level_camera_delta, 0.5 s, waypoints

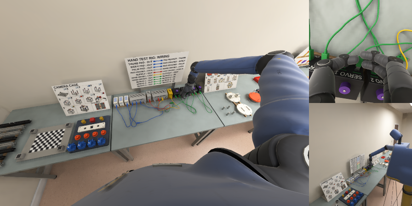R 329 841 732, -2 100 -1, -91 -2 -41, 4, tips 0 -16 159, 15 8 158, -15 14 161. Base. Head -12 52. Camera 885, 0 79 61, 100 0 0

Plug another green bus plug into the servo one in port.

R500501503500500500496t500509495i500497498m500488493 B500500500
